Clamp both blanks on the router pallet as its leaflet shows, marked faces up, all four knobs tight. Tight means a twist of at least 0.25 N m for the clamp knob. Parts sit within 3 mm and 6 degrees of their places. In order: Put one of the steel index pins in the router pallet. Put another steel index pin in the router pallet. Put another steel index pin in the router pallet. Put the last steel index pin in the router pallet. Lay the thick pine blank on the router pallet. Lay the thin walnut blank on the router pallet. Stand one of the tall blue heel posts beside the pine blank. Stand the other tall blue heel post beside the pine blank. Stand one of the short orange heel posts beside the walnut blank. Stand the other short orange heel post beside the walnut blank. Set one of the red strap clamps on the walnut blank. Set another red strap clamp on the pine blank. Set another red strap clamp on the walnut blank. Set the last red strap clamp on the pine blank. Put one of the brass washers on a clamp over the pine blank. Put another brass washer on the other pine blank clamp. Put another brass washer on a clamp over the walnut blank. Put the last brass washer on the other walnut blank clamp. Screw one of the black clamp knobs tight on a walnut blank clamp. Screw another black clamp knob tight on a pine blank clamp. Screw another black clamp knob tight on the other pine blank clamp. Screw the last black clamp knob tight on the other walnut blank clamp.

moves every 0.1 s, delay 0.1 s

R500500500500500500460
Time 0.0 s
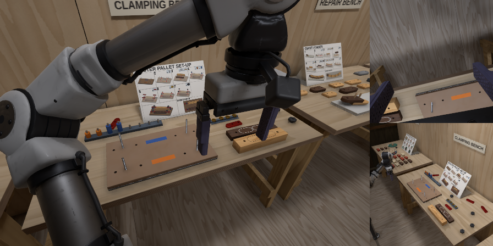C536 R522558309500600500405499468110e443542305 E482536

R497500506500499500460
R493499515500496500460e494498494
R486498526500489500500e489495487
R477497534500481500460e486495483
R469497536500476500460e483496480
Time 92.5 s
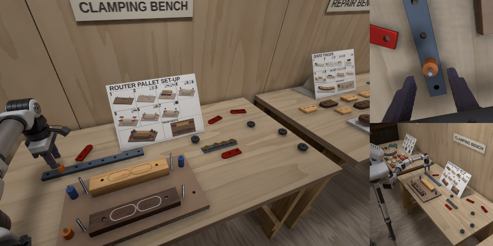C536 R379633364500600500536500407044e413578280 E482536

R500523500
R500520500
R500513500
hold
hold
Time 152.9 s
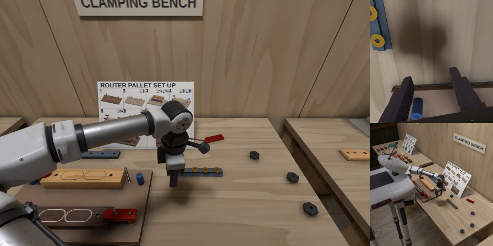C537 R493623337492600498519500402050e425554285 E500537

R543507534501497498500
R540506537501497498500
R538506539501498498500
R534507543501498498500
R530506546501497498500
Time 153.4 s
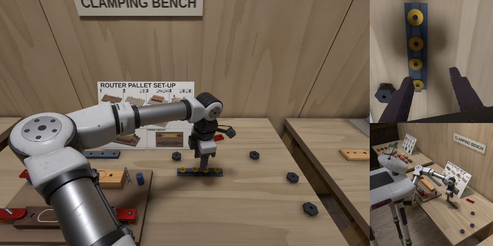C537 R516626356495600498525500403050e442557308 E500537

R524506549501497498500
R520505551501497498500
R516505553502498498500
R512505553502498498500
R507505553
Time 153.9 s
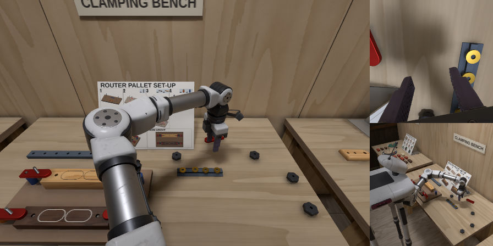C537 R529630382499600499530499404050e462564324 E500537

R504504551501499499500
R501503541
R498502528
R497500515
hold
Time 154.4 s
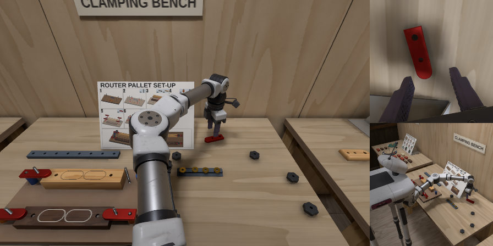C537 R532632405500600499531499405050e480570331 E500537

hold
hold
hold
R500510503
R500520505
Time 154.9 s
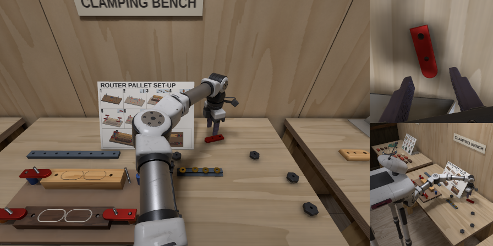C537 R532632407500600500531500405050e480570332 E500537

R501527505500501500500
R501528504
R500526502
R500520501
R500511500
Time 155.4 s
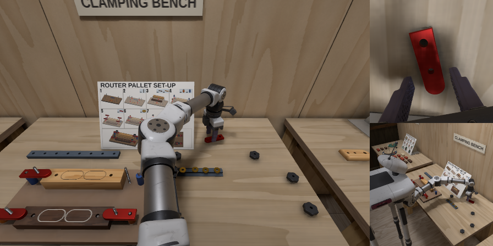C537 R532646409500600500531500405050e483578333 E500537

hold
hold
R500500500500500500460
R500500500500500500460
R500500500500500500460
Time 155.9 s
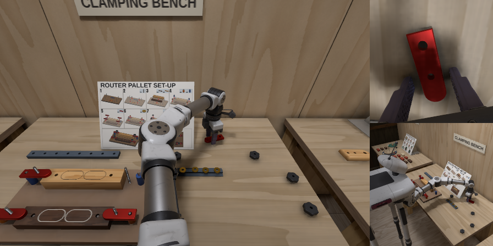C537 R532647409500600500531500405047e482579333 E500537

R500500500500500500460
hold
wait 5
R500490500
R500478500
R500464500
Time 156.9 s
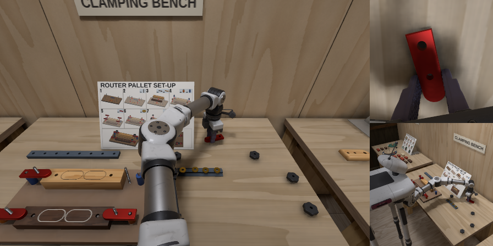C537 R532646409500600500530500405030e482578333 E500537

R500455499
R500449500
R500448500
R501448499
R500449499
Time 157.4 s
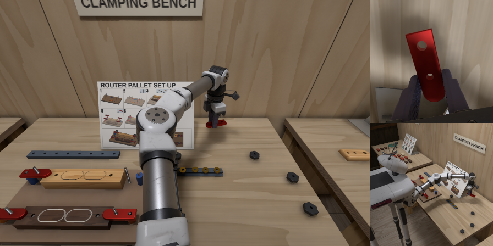C537 R532622409500600500531500405030e483567332 E500537

R495452497
R491457493
R487469490
R486483490
R491494494
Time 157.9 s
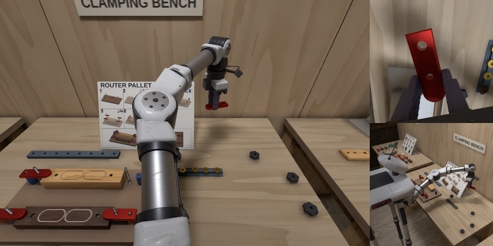C537 R528599406500600500530500405030e483555329 E500537

R497498498
hold
hold
R492498495
R483496488500501500500
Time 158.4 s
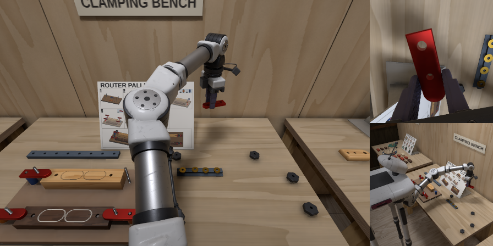C537 R526597404500600500531500405030e480554328 E500537

R472497480500502500500
R465500475500503500500
R461504472500505500500
R460507470499506500500
R459510470499506500500
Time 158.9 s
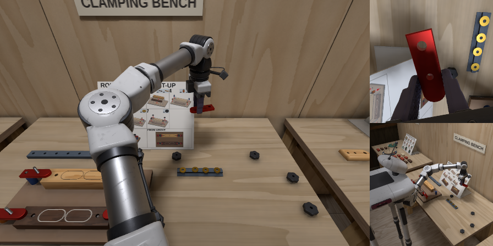C537 R509597392500600501525501403030e455552316 E500537

R459512471499505500500
R459513471499505500500
R459512471499506500500
R459512471500506500500
R459512471500506500500
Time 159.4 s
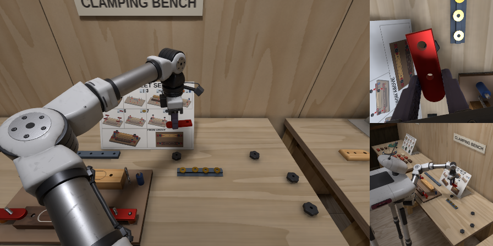C537 R489603377500600500515500401030e438553302 E500537

R460512471499506500500
R460512471499505500500
R459513471499505500500
R459512471500505500500
R461512472500505500500
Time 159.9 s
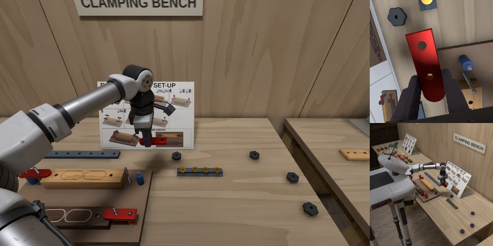C537 R465610360500600500504500400030e420559278 E500537

R464510474500504500500
R472508479499502500500
R481506486
R490503493
hold
